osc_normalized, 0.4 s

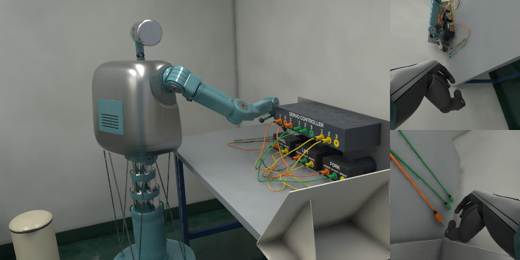R 665 -428 53, 24 -43 -87, 87 50 0, 12, tips 18 28 107, 17 66 108, 7 43 75. L 592 158 186, 50 0 -87, -1 100 0, 12, tips 18 -28 106, 17 -66 108, 7 -44 74. Base. Camera -1160 -1410 653, 72 65 -26, 65 -75 -7

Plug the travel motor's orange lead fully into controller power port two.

[0.001, 0.001, -0.074, 0.000, 0.000, 0.000, 0.75, 0.000, 0.000, 0.000, 0.000, 0.000, 0.000, 0.000, 0.000, 0.000, 0.000, 0.000, 0.000, 0.000, 0.000, 0.000, 0.74, 0.000, 0.000, 0.000, 0.000, 0.000, 0.000, 0.000, 0.000, 0.000, 0.000, 0.000, 0.000]
